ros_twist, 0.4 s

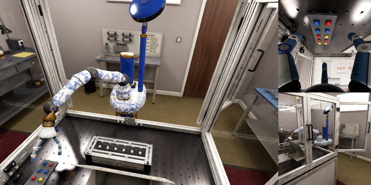R 732 -316 967, 59 -2 -81, 43 86 29, 132, tips 0 -74 147, 64 37 147, -64 37 147. Base. Camera 1169 209 1682, -85 -5 -52, -9 100 5

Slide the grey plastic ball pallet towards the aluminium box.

twist: {linear: {x: 0.027, y: -0.019, z: -0.093}, angular: {x: 0.02, y: -0.08, z: -0.06}}
gripper: {position: 0.132}
thumb: {thumb_x: 0.000, thumb_y: 0.000, thumb_z: 0.000}
index: {index_x: 0.000, index_y: 0.000, index_z: 0.000}
middle: {middle_x: 0.000, middle_y: 0.000, middle_z: 0.000}
cmd_vel: {linear: {x: 0.000, y: 0.000}, angular: {z: 0.000}}
